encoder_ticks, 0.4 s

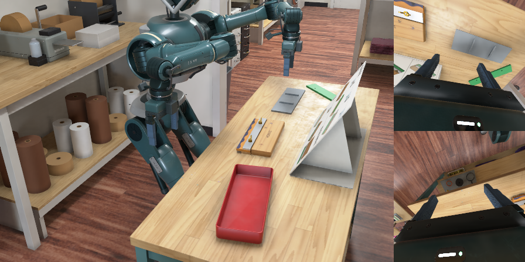R joints 104 -10 86 113 75 90 76, 295 -493 144, 0 0 -100, 0 100 0, 110. L joints 108 33 -93 93 -74 96 -110, 470 131 183, 0 0 -100, -17 99 0, 89. Torso joints 356. Base. Camera 991 -1452 760, -46 76 -46, 86 50 -3
3229,1940,3030,3336,2903,3073,2911,110,3281,2422,986,3109,1201,3140,801,89,356,0,0,2048

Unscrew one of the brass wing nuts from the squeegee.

3229,1939,3029,3336,2902,3073,2911,110,3282,2368,974,3130,1210,3105,928,88,356,0,0,2048
